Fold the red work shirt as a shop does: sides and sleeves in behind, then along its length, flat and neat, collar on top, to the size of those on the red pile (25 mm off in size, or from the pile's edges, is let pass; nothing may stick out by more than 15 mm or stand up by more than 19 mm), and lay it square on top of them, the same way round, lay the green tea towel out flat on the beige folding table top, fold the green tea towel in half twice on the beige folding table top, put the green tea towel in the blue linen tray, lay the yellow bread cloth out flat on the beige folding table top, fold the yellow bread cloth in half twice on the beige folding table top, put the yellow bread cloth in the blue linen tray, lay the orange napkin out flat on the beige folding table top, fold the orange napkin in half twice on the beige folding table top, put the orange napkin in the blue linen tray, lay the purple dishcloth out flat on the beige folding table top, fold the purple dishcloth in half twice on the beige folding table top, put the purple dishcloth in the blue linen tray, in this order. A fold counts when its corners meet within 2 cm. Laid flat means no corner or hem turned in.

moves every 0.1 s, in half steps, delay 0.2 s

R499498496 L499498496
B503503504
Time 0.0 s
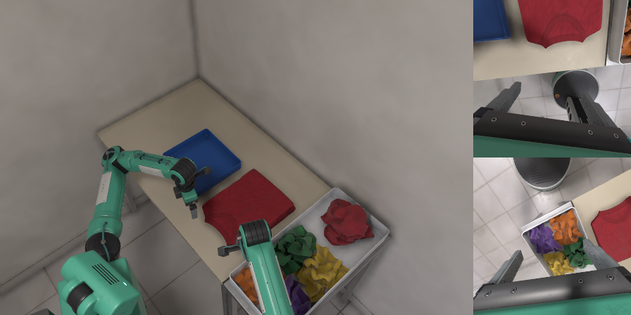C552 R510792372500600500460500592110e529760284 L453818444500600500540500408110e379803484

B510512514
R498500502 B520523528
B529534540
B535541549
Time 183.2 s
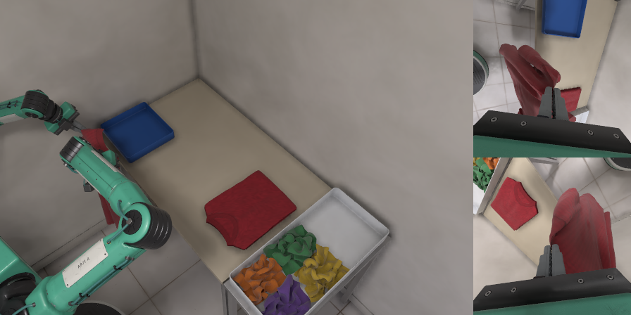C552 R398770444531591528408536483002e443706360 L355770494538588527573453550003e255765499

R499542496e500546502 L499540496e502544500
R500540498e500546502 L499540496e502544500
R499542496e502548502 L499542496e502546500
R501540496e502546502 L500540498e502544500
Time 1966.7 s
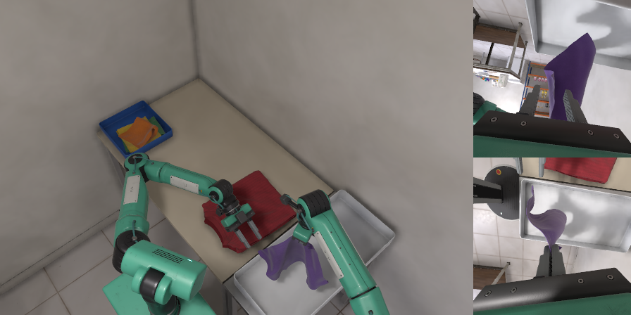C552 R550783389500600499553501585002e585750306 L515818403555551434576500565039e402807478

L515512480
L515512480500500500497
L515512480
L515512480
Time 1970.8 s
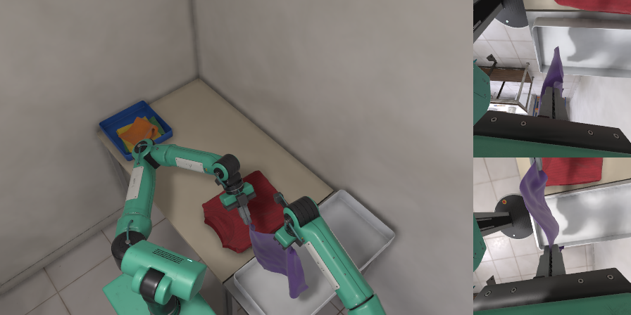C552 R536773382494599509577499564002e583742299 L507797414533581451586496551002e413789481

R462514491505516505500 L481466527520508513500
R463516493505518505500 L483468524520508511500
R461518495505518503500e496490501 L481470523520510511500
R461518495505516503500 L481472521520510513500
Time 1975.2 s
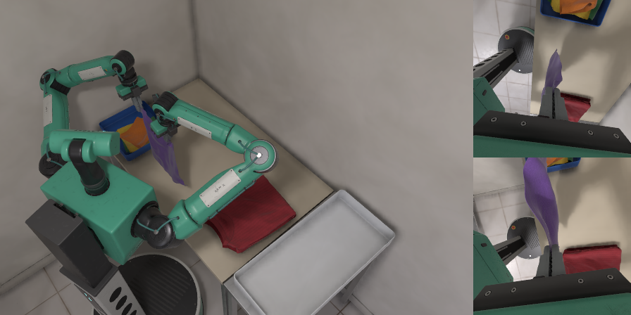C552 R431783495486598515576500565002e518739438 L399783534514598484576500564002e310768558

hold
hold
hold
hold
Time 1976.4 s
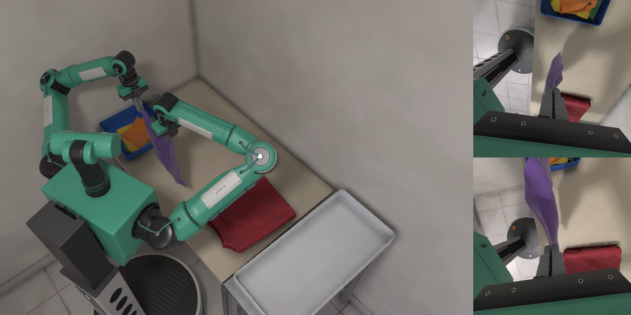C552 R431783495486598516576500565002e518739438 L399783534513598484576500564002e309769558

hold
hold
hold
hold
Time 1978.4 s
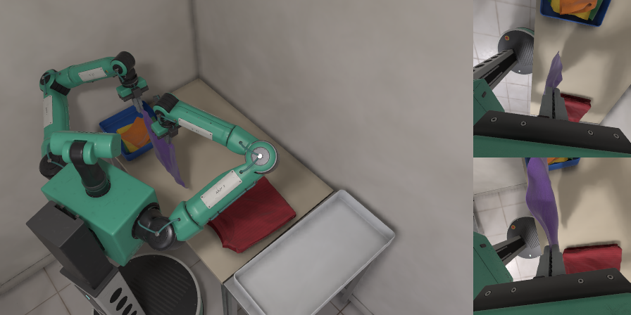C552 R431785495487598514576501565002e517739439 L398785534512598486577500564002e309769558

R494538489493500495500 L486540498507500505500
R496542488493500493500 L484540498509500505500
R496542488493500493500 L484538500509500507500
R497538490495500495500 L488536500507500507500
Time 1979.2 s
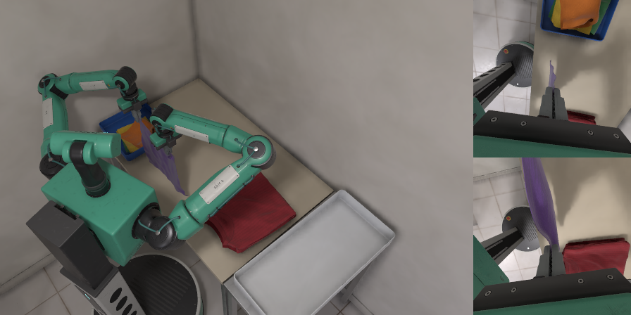C552 R430799492495600506576500565002e515742446 L393800535505600494577500564002e305774558

L499500496
hold
hold
L500498498
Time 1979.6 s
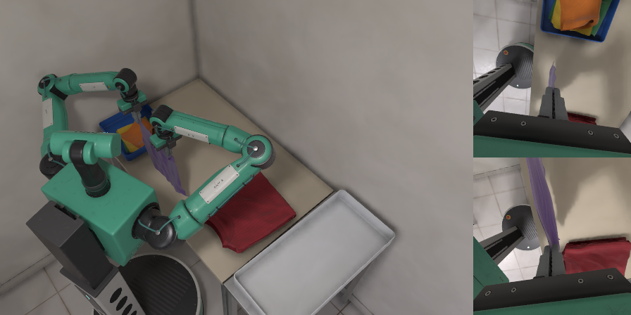C552 R430801492495600505576500565002e515743446 L393801535504600494577500564002e305775558

hold
R498498498 L500498498
L498498498
hold
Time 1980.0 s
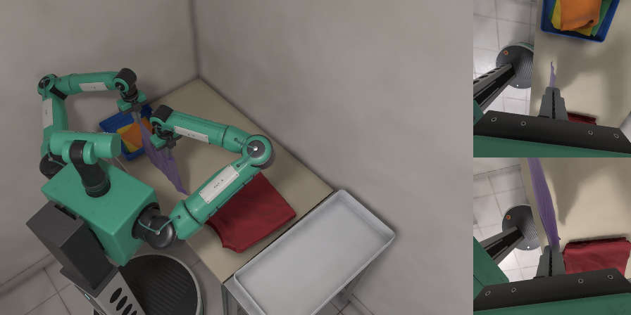C552 R430801492495600505576500565002e515743447 L393801535504600494577500564002e305775558

hold
hold
hold
hold
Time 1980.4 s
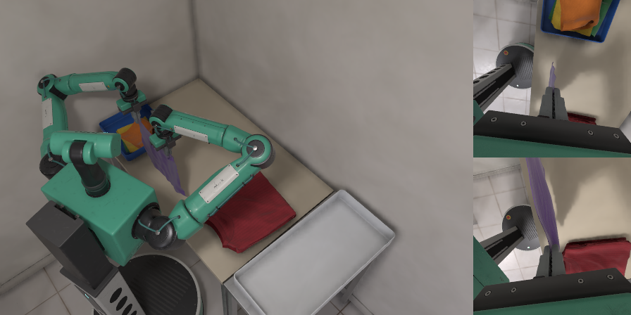C552 R429800492495600505576500565002e515743447 L393801535504600494577500564002e305775558

hold
hold
hold
hold
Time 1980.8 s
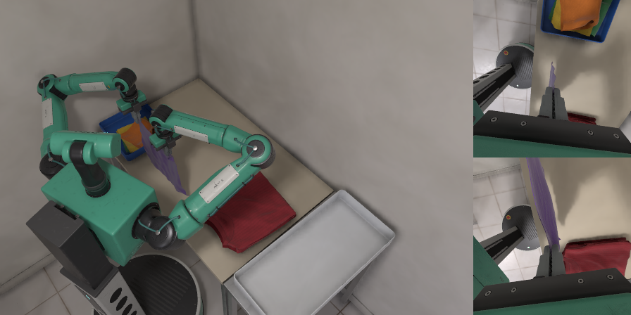C552 R429800492495600505576500565002e515743447 L393801535504600494577500564002e305775558

R498502498 L498502498
R496506499 L496506499
R494514497 L492514497
R491520495e493500509 L490520497
R487526496 L488526498
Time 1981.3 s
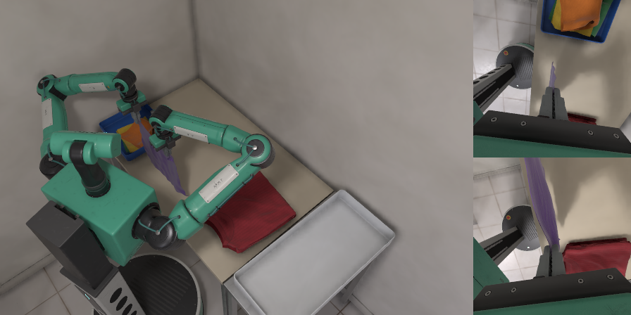C552 R429802492495600505576500565002e515743447 L392802536504600494577500564002e304776557

R486528498 L487528496
R490532499 L492530497
R494530501 L496530501e490510497
R503530504 L503530504
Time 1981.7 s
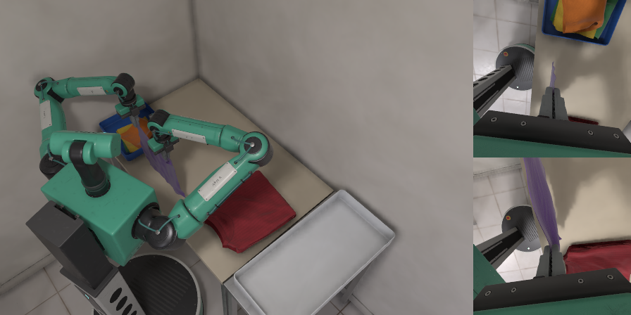C552 R426808492495600505576500565002e513744451 L389809536504600494577500564002e300779556

R509528505 L507526507502498500500
R513524508 L513524508
R518522512 L518522512
R522520515 L522520513
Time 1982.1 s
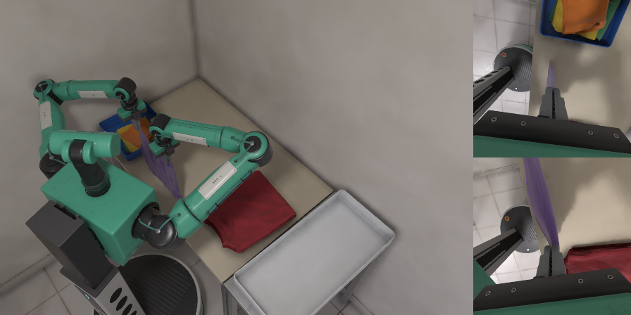C552 R427814493495600505576500565002e513746452 L390814537504600495577500564002e299781556

R524518517 L524516515
R524516517 L524514517
R524516517 L525514519
R525514519 L525514519
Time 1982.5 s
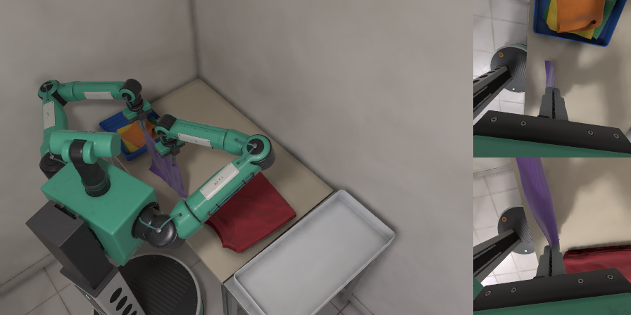C552 R431818497495600505576501565002e516750452 L395818541504600495576500564002e302783558

R525514519 L525514519
R525514519 L525514519
R525516519 L524516517
R524518517 L525518519
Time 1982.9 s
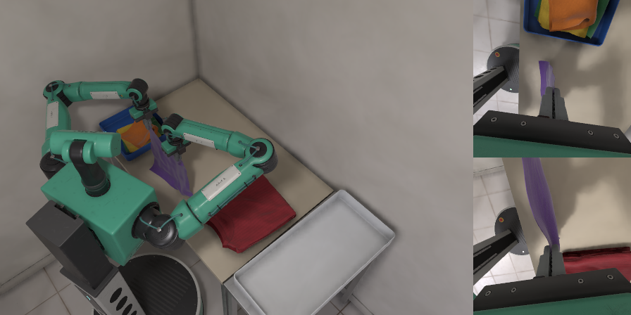C552 R437822502495600505576501565002e518755451 L401822546504600495577500564002e308785559

R522518515 L523518517
R522520515 L522520515
R522520515 L520520515
R520518513 L518518512
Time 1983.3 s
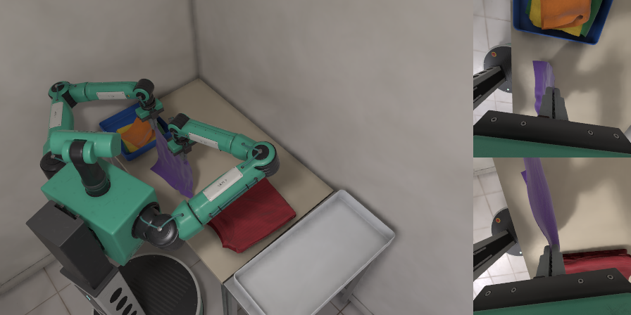C552 R442826506495600505576501565002e520758450 L405827550504600495576500564002e312787560

R516516512 L515516510e515500504
R511512507e498504500 L511510507
R506506503 L506504503
hold
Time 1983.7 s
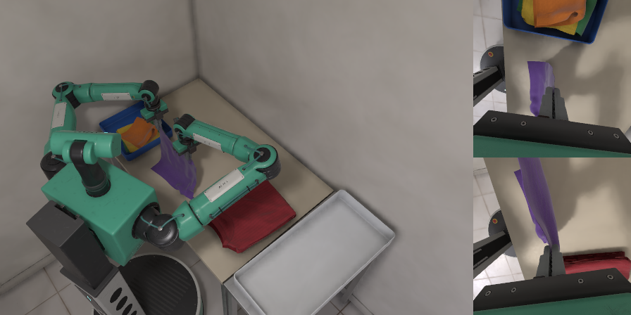C552 R445830509495600505576501565002e521761450 L409830552504600495576500564002e314788561

hold
hold
hold
hold
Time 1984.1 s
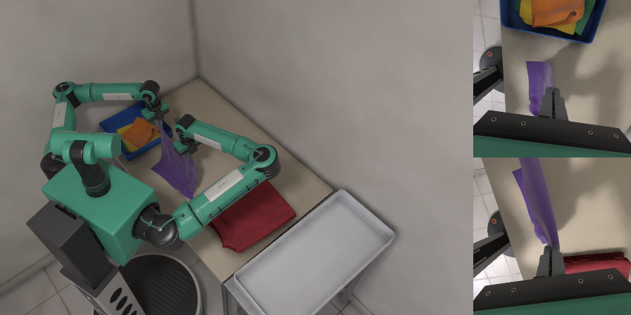C552 R446830510495600505576500565002e521760450 L409831553504600495576500564002e315788561

L500498498
hold
R499496496 L500496498
R499494496 L499494496
R497490496 L499488496
R497486494 L497484496
R497480494 L497480496
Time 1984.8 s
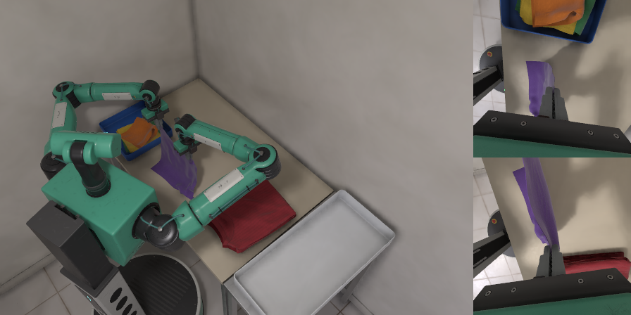C552 R446830509495600505576500565002e521760450 L409830553504600495576500564002e315787561

R497476494 L497476494
R497474496 L497474494
R497474496 L497472494
R499474496 L497472496
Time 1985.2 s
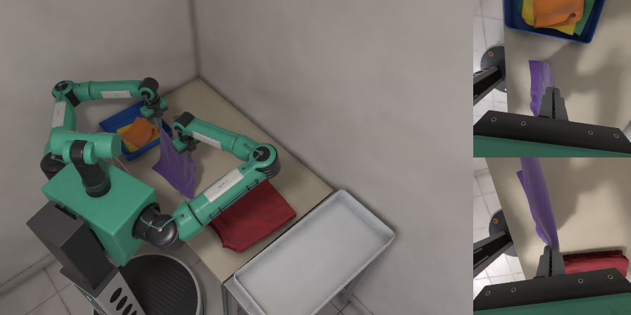C552 R445826509495600505576500565002e521758449 L409826552504600495576500564002e315786561

R499476496 L499474496
R499478496 L500478498
R500482498 L500482498
R500486498 L500486498
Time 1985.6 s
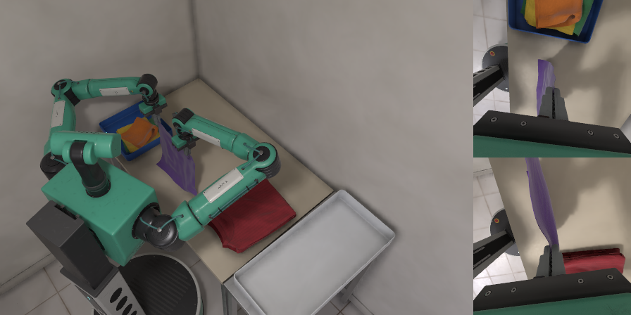C552 R445821509495600505576500565002e520756448 L408821552504600495576500564002e315784561

R500490498
hold
L499496496
hold
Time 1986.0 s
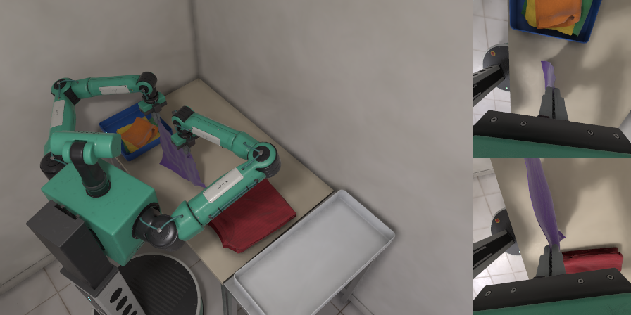C552 R445819509495600505576500565002e520755448 L408819552504600495576500564002e315783561

hold
hold
hold
hold
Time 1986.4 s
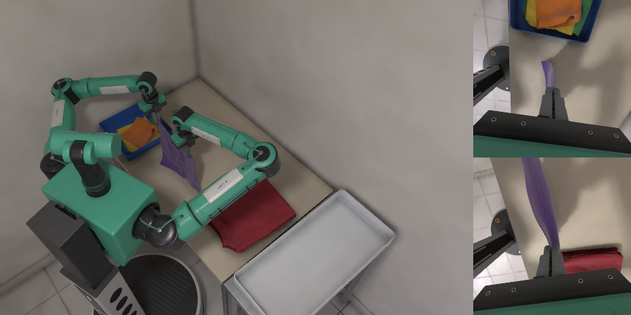C552 R445819509495600505576500565002e520755448 L408819552504600495576500564002e315783561

hold
hold
hold
hold
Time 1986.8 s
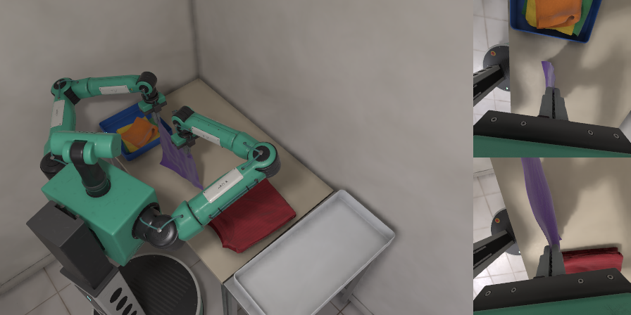C552 R445819509495600505576500565002e520755448 L408819552504600495576500564002e315783561

hold
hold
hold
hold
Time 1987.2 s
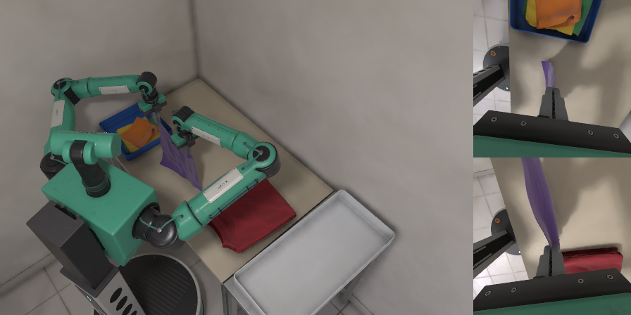C552 R445819509495600505576500565002e520755448 L408819552504600495576500564002e315783561

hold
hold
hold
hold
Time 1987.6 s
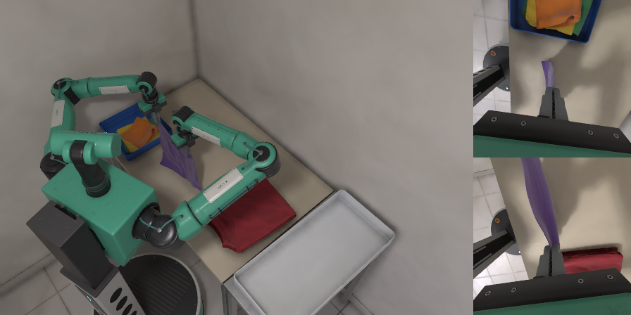C552 R445819509495600505576500565002e520755448 L408819552504600495576500564002e315783561

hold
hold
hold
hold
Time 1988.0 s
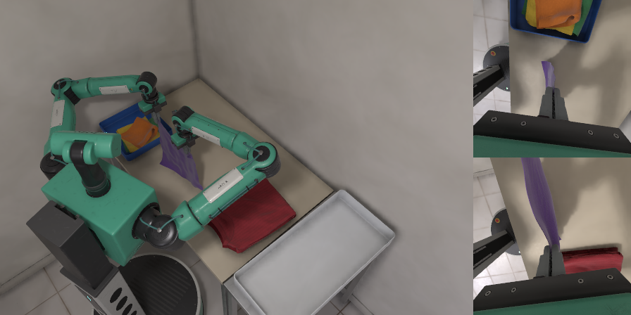C552 R445819509495600505576500565002e520755448 L408819552504600495576500564002e315783561

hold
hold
R500496500 L502496500
R502492502 L503490504
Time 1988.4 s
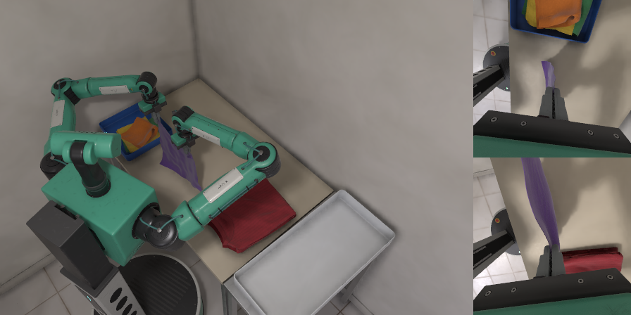C552 R445819509495600505576500565002e520755448 L408819552504600495576500564002e315783561

R505486507 L505482507
R506482511 L508476513
R510480517 L512472516
R517480522 L517474520
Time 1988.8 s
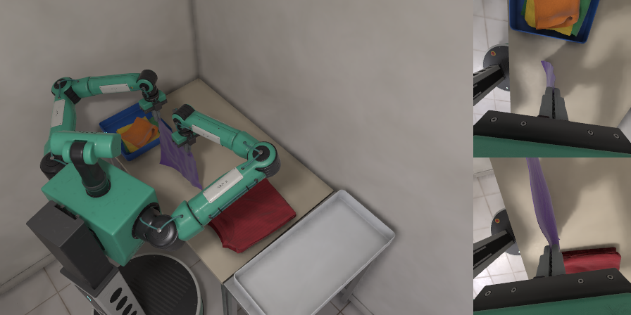C552 R446817510495600505576500565002e520754448 L409816554504600495576500564002e316782561

R521482523 L521476523500500500500
R524486525 L526480525
R528490525 L528484525
R532494526 L532488526
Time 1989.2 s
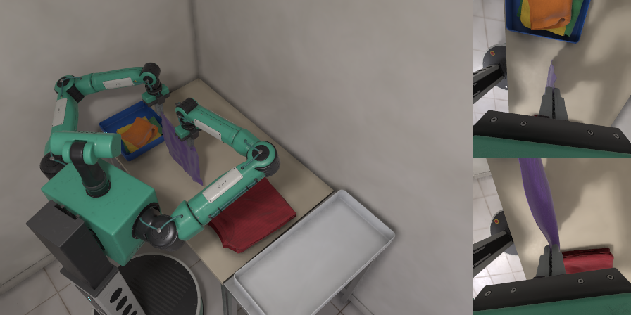C552 R449813515495600505576501565002e520754448 L413811559504600494577500564002e320780561

R534496526e500502502 L532492526
R534498526 L534492526
R534498526 L534492524
R534500526 L534494524
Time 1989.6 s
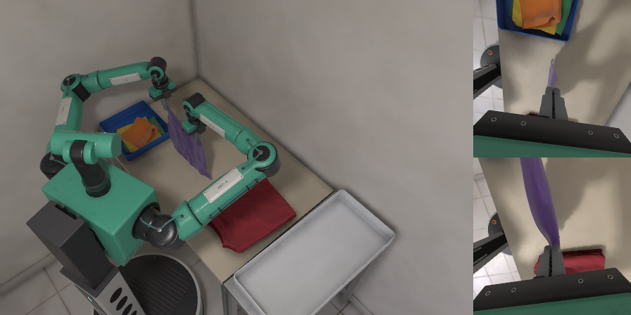C552 R456812521495600505576501565002e520755448 L419809565504600494577500564002e326779562

R534498528 L534494526
R534498526 L534494528
R534500526 L534494526
R534500526 L532496526
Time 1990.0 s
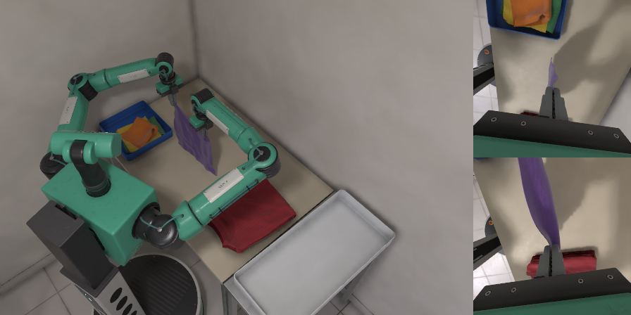C552 R463812527495600505576501565002e520756448 L427808570504600494577500564002e334777562

R534500526 L534498526
R534500526 L534500526
R534502526 L534502526
R534502526 L534502528
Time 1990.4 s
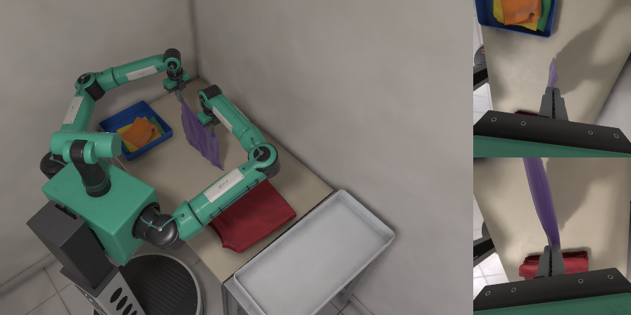C552 R471813533495600505576501565002e520758449 L434808576504600494577500564002e342777562

R534502526 L534502528
R534502528 L532500528
R534502528 L532500526
R532502526 L532500526
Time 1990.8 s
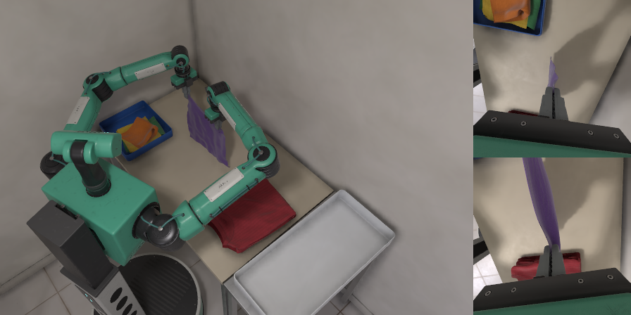C552 R479814540495600505576501565002e520760452 L442809583504600494577500564002e353776560

R527502523e490502515 L529500522
R523502519 L525500519
R516498514 L516498512
R511500507 L509498507
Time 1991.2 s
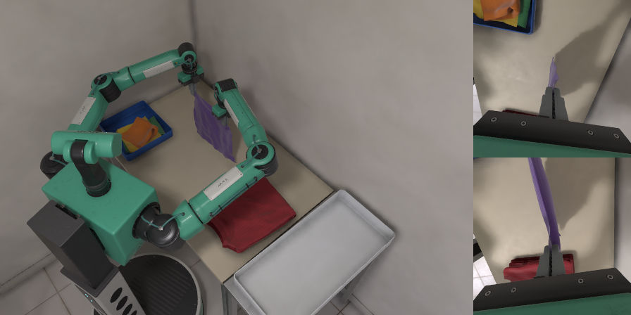C552 R485814545495600505576501565002e518761454 L449810589504600494577500564002e361775558

hold
hold
hold
L498498498
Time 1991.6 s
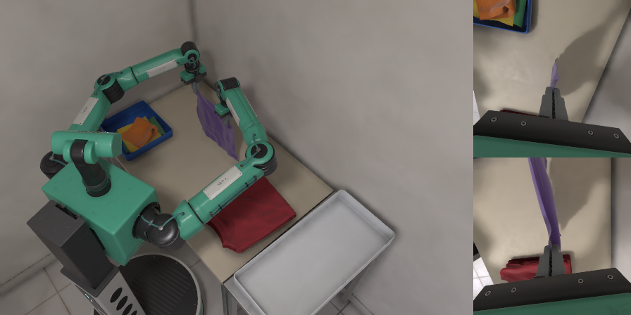C552 R487815547495600505576501565002e518761455 L450810590504600495577500564002e363775558

hold
R498498498 L498498498
L496498499
hold
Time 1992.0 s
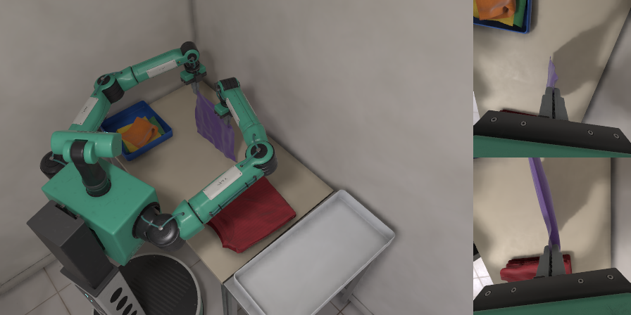C552 R487815547495600505576500565002e518761455 L450810590504600495577500564002e363775558

R498496498
hold
hold
hold
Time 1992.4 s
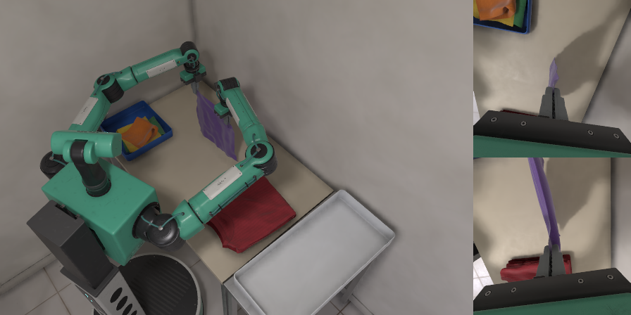C552 R486814547495600505576500565002e518761455 L450810590504600495577500564002e363775558

hold
hold
hold
hold
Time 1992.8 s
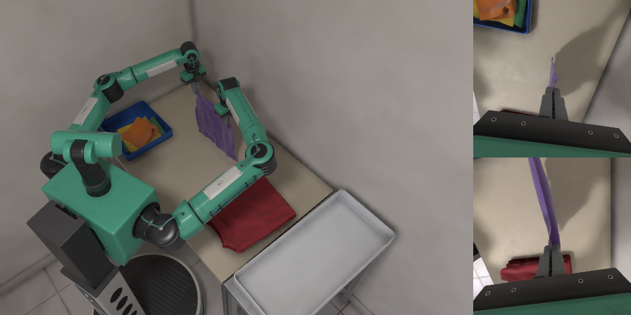C552 R486814547495600505576500565002e518761455 L450810590504600495577500564002e363775558

hold
hold
hold
hold
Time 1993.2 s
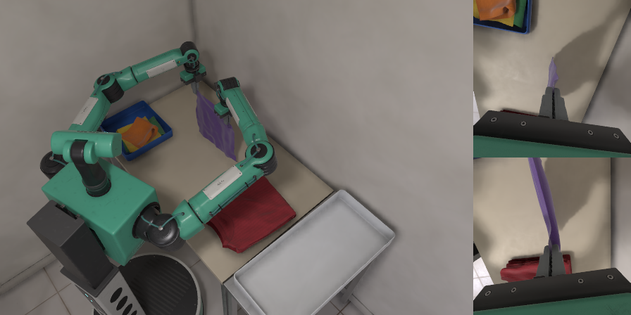C552 R486814547495600505576500565002e518761455 L450810590504600495577500564002e363775558

hold
hold
hold
hold
hold
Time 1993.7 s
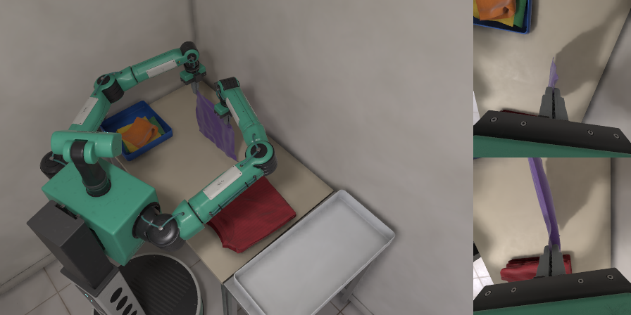C552 R486814547495600505576500565002e518761455 L450810590504600495577500564002e363775558

hold
R497502496 L497502496
R495506495 L495506495
R493514493 L493514493
R491520491 L489518491
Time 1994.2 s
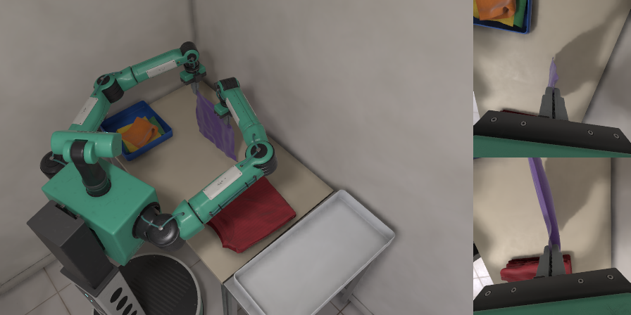C552 R486815547495600505576500565002e518761455 L450810590504600495577500564002e363775558

R486524488 L486524488
R482524484 L482524484
R479524483 L477524481
R479522481 L477520479
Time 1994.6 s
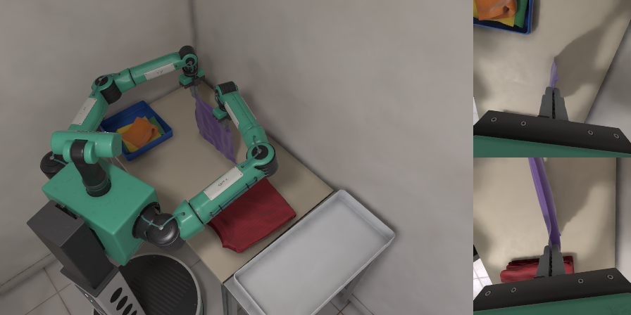C552 R484819545495600505576500565002e519763454 L448815588504600495577500564002e360777559

R477518479 L477520479
R475518479 L477520479
R475518479 L475518477
R477518477 L473516477
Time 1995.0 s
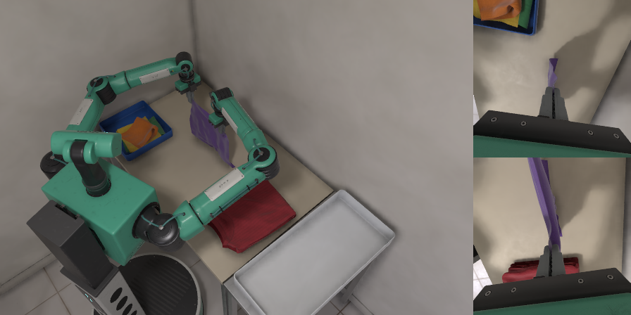C552 R480824541495600506576500565002e520765453 L443820585505600495577500564002e353781561

R477518477 L473516477
R477518479 L475518477
R477518481 L475518477
R477518479 L475520479
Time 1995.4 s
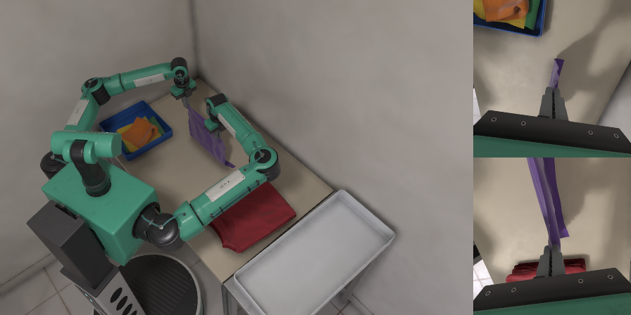C552 R474829537495600506576500565002e522766452 L437824580505600495577500564002e345784562

R477520479 L477522479
R479520481 L477524479
R479520481 L479522481
R479522481 L477522481
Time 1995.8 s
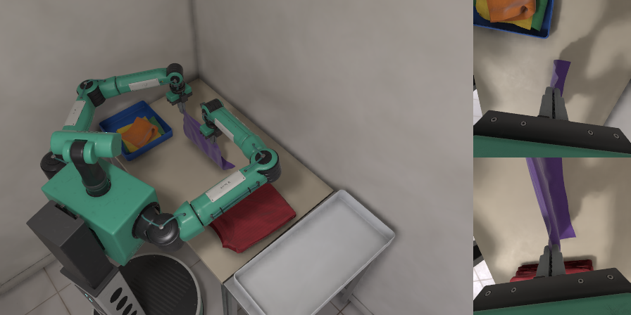C552 R470833533495600506576500565002e522768451 L432829576504600495577500564002e339787563

R479522481 L479522481
R481522482e497504505 L477524481
R481522482 L479524481e482508500
R481522482 L479524481
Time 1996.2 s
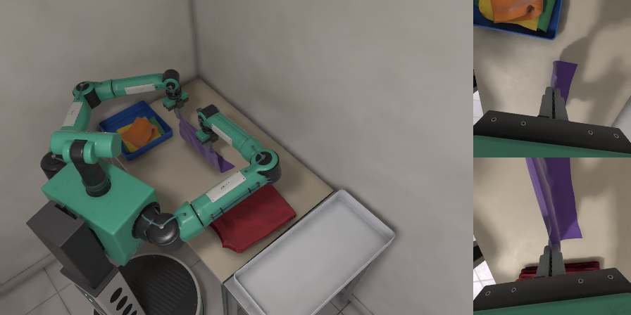C552 R466838530495600505576500565002e522769452 L429833573505600495577500564002e335789563

R481522482 L479522481
R481520482 L479522479
R479524481 L479526481
R481522482 L479524481
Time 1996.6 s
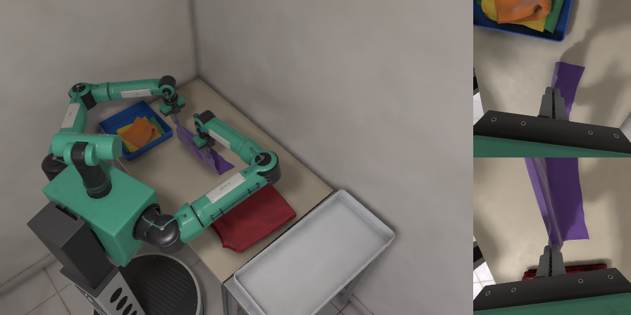C552 R462843527495600506576500564002e522771452 L424839569504600495577500564002e330791563

R484520484 L481522482
R486516486 L484518486
R488512489 L490512489
R493508493 L493506493
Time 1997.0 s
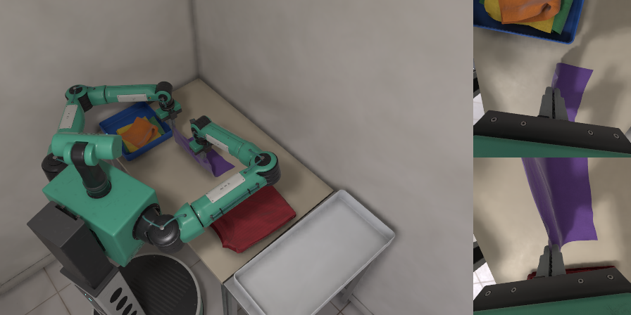C552 R459847523495600505576500565002e522773452 L420844565505600495577500564002e325794562

hold
hold
L499498496
hold
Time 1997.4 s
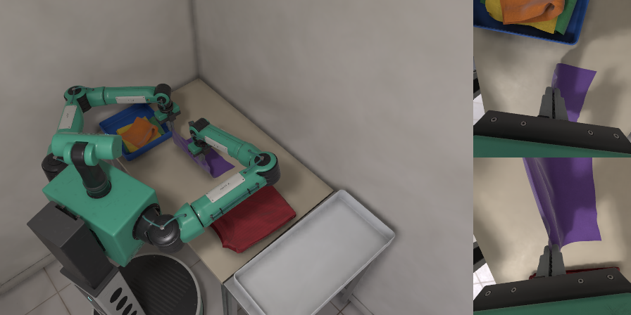C552 R457849523495600505576500565002e522774453 L419846565504600495577500564002e323795562

L500498498
hold
hold
hold
